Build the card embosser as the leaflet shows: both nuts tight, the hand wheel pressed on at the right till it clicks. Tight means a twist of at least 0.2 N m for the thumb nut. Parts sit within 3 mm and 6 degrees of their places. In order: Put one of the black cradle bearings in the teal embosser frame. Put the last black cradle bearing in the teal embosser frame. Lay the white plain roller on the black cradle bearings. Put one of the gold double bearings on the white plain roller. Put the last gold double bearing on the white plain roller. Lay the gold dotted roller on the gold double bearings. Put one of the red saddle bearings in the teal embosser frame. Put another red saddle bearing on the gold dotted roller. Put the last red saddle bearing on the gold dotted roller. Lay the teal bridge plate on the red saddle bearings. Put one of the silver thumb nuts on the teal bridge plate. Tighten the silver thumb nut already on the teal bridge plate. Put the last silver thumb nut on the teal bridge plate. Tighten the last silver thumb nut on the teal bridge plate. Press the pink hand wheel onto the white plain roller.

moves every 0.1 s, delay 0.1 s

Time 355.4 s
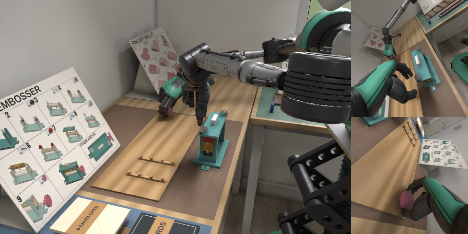C525 R491627545463591519453499412046t515515624i524577625m506578625r490540562l480539556e599574572 L517594457500600500490500400037t515480624i524428625m506428625r490460566l479461560e550536359

R500482500i498481496r500500497
R502474498500502499500
R506467495498506497500r500501497l500500498
R513470490495514493500e505484507
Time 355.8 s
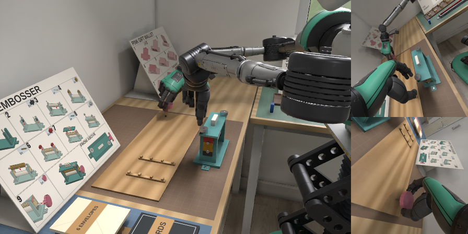C525 R491618544465592519450499413046t516515624i524577625m506578625r490540559l480540553e599571574 L517594457500600500490500400037t515480624i524428625m506428625r490460566l479461560e550536359

R523481484492523488500
R530491479488529486500r500501498l499501499
R534496477486531486500
R536496478484532487500
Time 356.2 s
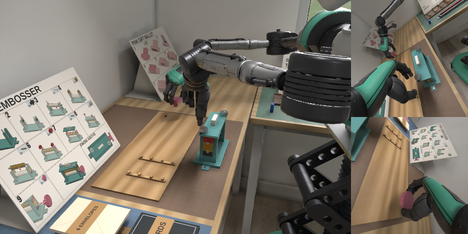C525 R503612537487598514423499437046t516515624i524577625m506578625r490541557l479540552e604566577 L517594457500600500490500400037t515480624i524428625m506428625r490460566l479461560e550536359

R536496479482532489500r499501499l500501499
R536497480481531491500
R536499480480530492500
R534502481477528494500
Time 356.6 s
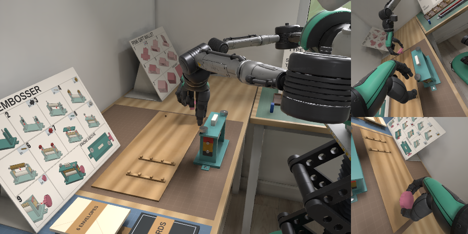C525 R518611527501600491403499475046t516515624i524576625m506578625r490542556l478541551e615559580 L517594457500600500490500400037t515480624i524428625m506428625r490460566l479461560e550537359

R532504484475525496500
R529508487473521497500
R525511489472518499500
R522514491471515501500
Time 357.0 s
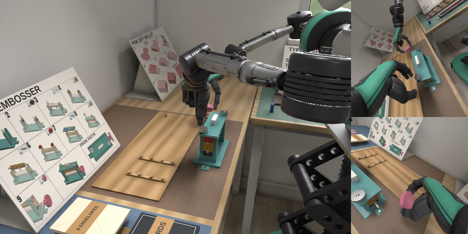C525 R529614520496590456400499506046t516515624i524576625m506578625r490542556l478541551e626547581 L517594457500600500490500400037t515480624i524428625m506428625r490460566l479461560e550537359

R520516492471513503500
R516515494475510503500
R511510495482506503500
R507506497488504502500
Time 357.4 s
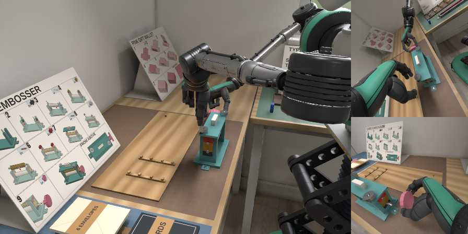C525 R535618517486572432402500520046t516516624i524576625m506577625r490542556l478541551e630543580 L517594457500600500490500400037t515480624i524428625m506428625r490460566l479461560e550537359

R506505498491503502500
R506505498492503502500
R506506497492502502500e511517498 Le501500500
R505506497492503502500e510516499
